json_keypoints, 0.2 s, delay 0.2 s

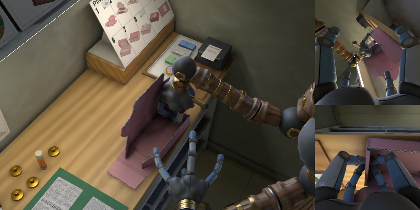R 573 -102 829, 11 -6 -99, 69 73 3, 10, tips 0 -17 171, 15 3 169, 3 13 169, -13 -4 169. L 412 81 905, 47 -88 -4, 2 5 -100, 195, tips 0 110 179, 110 0 179, 0 -110 179, -109 0 179. Base. Camera 171 737 1983, 32 -56 -77, -85 -53 4
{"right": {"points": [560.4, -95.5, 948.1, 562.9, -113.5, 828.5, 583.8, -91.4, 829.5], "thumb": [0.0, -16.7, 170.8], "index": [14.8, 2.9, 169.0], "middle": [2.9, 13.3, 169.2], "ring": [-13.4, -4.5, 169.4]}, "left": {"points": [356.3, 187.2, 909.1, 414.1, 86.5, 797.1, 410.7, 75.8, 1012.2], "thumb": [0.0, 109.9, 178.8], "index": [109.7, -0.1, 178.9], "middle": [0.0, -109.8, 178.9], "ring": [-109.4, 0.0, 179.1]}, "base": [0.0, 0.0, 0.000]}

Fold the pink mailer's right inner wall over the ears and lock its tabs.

{"right": {"points": [560.3, -97.7, 943.7, 565.6, -113.0, 824.3, 579.6, -98.1, 824.8], "thumb": [0.0, -12.1, 168.4], "index": [4.8, -2.2, 163.5], "middle": [2.5, 5.0, 164.0], "ring": [-3.4, 1.6, 163.4]}, "left": {"points": [337.3, 138.5, 892.5, 411.4, 46.6, 782.8, 388.0, 25.6, 995.9], "thumb": [0.0, 109.8, 178.8], "index": [109.8, -0.1, 179.1], "middle": [0.0, -109.4, 178.5], "ring": [-109.8, 0.0, 179.0]}, "base": [0.0, -0.2, 0.000]}
